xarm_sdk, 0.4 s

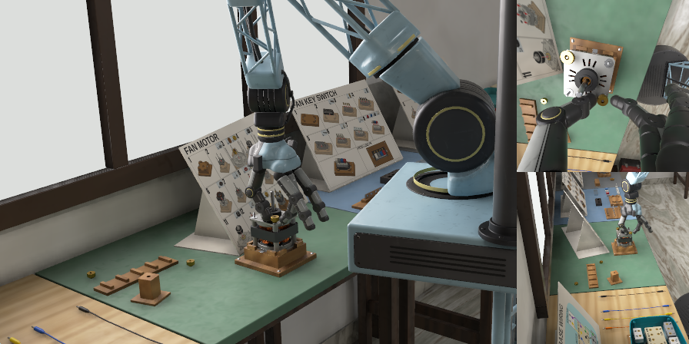R 506 -228 936, 1 0 -100, -99 16 -1, 22, tips 0 -22 176, 30 109 168, 0 23 177, -30 110 168. Base. Camera -184 1257 1524, 42 -86 -29, -90 -42 -6
arm.set_servo_cartesian([506.0, -228.3, 936.4, -179.7, 0.0, -99.4])
arm.set_gripper_position(126)
arm.move_thumb(0.0, -22.4, 175.7)
arm.move_index(30.3, 109.1, 168.3)
arm.move_middle(0.0, 23.4, 177.2)
arm.move_ring(-30.3, 109.8, 167.8)
base.move(0.0, 0.0, 0.0)

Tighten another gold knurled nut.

arm.set_servo_cartesian([506.0, -228.4, 935.0, -179.7, 0.0, -95.3])
arm.set_gripper_position(174)
arm.move_thumb(0.0, -28.0, 175.8)
arm.move_index(30.3, 124.0, 157.3)
arm.move_middle(0.0, 26.0, 178.1)
arm.move_ring(-30.3, 123.1, 157.9)
base.move(0.2, 0.0, 0.0)
